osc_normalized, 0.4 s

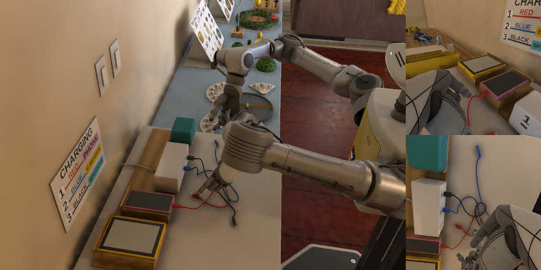R 588 -90 1044, 38 88 -29, -27 -20 -94, 17, tips 15 27 134, 16 74 135, 7 47 80, -11 43 72. L 585 45 899, 56 -17 -81, -28 -96 0, 73, tips 9 10 133, 17 -111 135, 6 -47 81, -11 -44 71. Base. Camera 461 921 1805, 12 -77 -63, -98 -17 2

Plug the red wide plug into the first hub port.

[0.000, 0.000, 0.000, 0.000, 0.000, 0.000, 0.68, 0.000, 0.000, 0.000, 0.000, 0.000, 0.000, 0.000, 0.000, 0.000, 0.000, 0.000, 0.000, -0.007, 0.001, -0.268, 0.001, -0.013, 0.001, -0.09, 0.015, -0.080, 0.003, 0.000, 0.082, 0.003, 0.000, 0.000, 0.000, 0.000, 0.000, 0.000, 0.000, 0.000, 0.000]
